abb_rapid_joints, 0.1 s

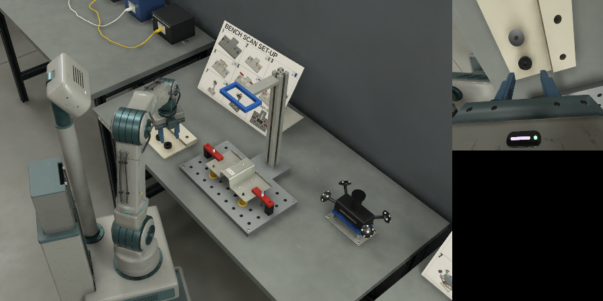R joints -55 7 6 110 -1 63 -37, 258 361 67, 0 0 -100, 99 16 0, 46. Torso joints 271. Base. Camera 4 -1141 1504, 21 68 -70, 96 -28 2
MoveAbsJ [-55.3,6.9,6.5,109.9,-1.0,63.4,-36.9], vmax, fine, tool0;
g_MoveTo 46.4;
Set_torso [270.8];
Set_base [0.0,0.0,0.0];

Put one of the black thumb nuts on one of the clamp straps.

MoveAbsJ [-55.6,8.4,7.5,109.1,-0.9,62.7,-40.7], vmax, fine, tool0;
